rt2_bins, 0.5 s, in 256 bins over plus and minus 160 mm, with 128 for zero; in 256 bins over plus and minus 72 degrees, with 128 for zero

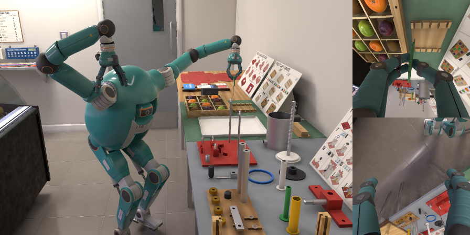R 286 -351 308, 0 0 -100, 0 100 0, 126, tips 0 -75 146, 12 74 147, -12 74 147. L 380 566 189, 19 -40 -90, 83 55 -7, 0, tips 0 7 144, 12 -8 146, -12 -9 146. Base. Camera 1314 -1234 629, -58 75 -33, 79 61 -2

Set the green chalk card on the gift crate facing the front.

0 128 128 128 128 128 128 0 128 128 128 128 128 128 128 128 128 128 128 128 128 128 128 255 128 128 128 128 128 128 128 128 128 101 127 137
